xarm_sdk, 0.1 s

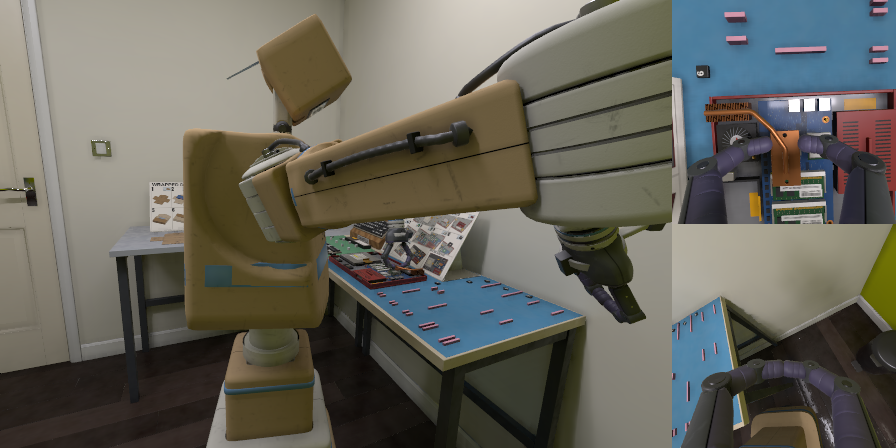R 489 -319 213, 62 16 -77, -15 -93 -32, 0, tips 0 -6 129, 0 4 129. L 446 353 40, 3 -24 -97, -97 -25 3, 25, tips 0 22 130, 0 -20 131. Base. Camera 19 -653 400, 18 97 -19, 98 -18 4
right.set_servo_cartesian([488.8, -318.5, 213.1, -157.3, -33.9, -22.4])
right.set_gripper_position(0)
right.move_thumb(0.0, -5.8, 128.8)
right.move_index(0.0, 4.3, 129.4)
left.set_servo_cartesian([445.7, 352.5, 39.9, 178.2, -14.0, -74.8])
left.set_gripper_position(172)
left.move_thumb(0.0, 22.3, 130.1)
left.move_index(0.0, -19.8, 130.9)
base.move(0.0, 0.0, 0.0)

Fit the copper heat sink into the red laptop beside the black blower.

right.set_servo_cartesian([489.0, -318.7, 212.9, -157.3, -33.9, -22.5])
right.move_thumb(0.0, 9.9, 117.1)
right.move_index(0.0, -19.9, 109.3)
left.set_servo_cartesian([445.1, 351.6, 34.5, 178.5, -15.0, -74.7])
left.set_gripper_position(73)
left.move_thumb(0.0, 15.2, 126.8)
left.move_index(0.0, -7.2, 124.7)
base.move(0.0, 0.1, 0.0)
